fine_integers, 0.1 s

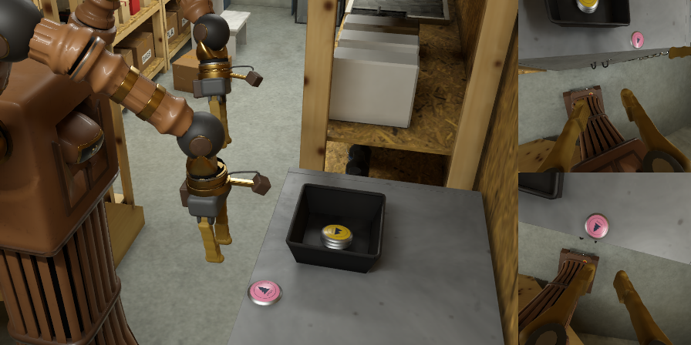R 497 -212 1029, 10 -1 -100, -1 -100 1, 32. L 428 46 1081, 17 -37 -91, 12 -91 39, 52. Camera 730 -920 1665, -19 81 -55, 97 23 1
49724,-21186,102915,31324,-155,1510,3172,42825,4616,108131,27376,2122,2061,5175

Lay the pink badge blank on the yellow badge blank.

53975,-19513,100608,31324,-166,2453,2172,43691,993,105604,25334,2926,2859,4177
